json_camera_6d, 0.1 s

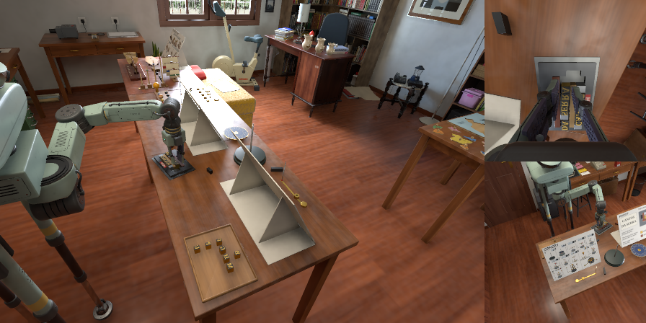R -294 -11 1132, -6 79 61, -77 35 -53, 23. Base. Camera 746, 6 -80 -60
{"arm": {"position": [-0.294, -0.011, 1.132], "rotation": [0.631, 0.502, -0.592, -0.774, 0.345, -0.531], "gripper": 0.023}, "base": [0.000, 0.000, 0.000]}

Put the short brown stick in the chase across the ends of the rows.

{"arm": {"position": [-0.294, -0.027, 1.123], "rotation": [0.637, 0.499, -0.587, -0.768, 0.350, -0.536], "gripper": 0.055}, "base": [0.000, 0.000, 0.000]}
